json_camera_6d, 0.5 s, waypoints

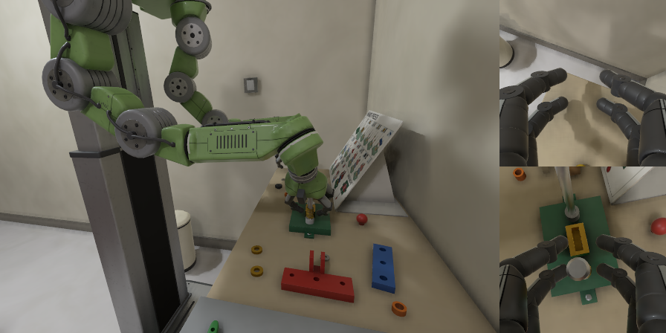R 162 100 617, 31 58 75, 90 8 -43, 29, tips 18 -23 147, 18 22 147, -18 24 147, -18 -24 146. L 176 -17 1119, 0 58 81, 100 -7 6, 34, tips 19 25 146, 18 -25 147, -18 -25 147, -18 25 146. Base. Camera 345, -6 -96 -28
{"right": {"position": [0.162, 0.100, 0.617], "rotation": [0.309, -0.809, 0.499, 0.900, 0.079, -0.429], "gripper": 0.029, "thumb": [0.018, -0.023, 0.147], "index": [0.018, 0.022, 0.147], "middle": [-0.018, 0.024, 0.147], "ring": [-0.018, -0.024, 0.146]}, "left": {"position": [0.176, -0.017, 1.119], "rotation": [-0.093, -0.811, 0.577, 0.996, -0.074, 0.057], "gripper": 0.034, "thumb": [0.019, 0.025, 0.146], "index": [0.018, -0.025, 0.147], "middle": [-0.018, -0.025, 0.147], "ring": [-0.018, 0.025, 0.146]}, "base": [0.000, 0.000, 0.000]}

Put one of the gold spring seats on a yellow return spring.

{"right": {"position": [0.148, 0.076, 0.581], "rotation": [0.304, -0.809, 0.503, 0.903, 0.077, -0.422], "gripper": 0.030, "thumb": [0.018, -0.022, 0.147], "index": [0.018, 0.023, 0.147], "middle": [-0.018, 0.023, 0.147], "ring": [-0.018, -0.023, 0.146]}, "left": {"position": [0.176, -0.034, 1.086], "rotation": [-0.093, -0.811, 0.578, 0.996, -0.074, 0.057], "gripper": 0.034, "thumb": [0.019, 0.026, 0.146], "index": [0.018, -0.025, 0.147], "middle": [-0.018, -0.025, 0.147], "ring": [-0.018, 0.025, 0.146]}, "base": [0.000, 0.000, 0.000]}
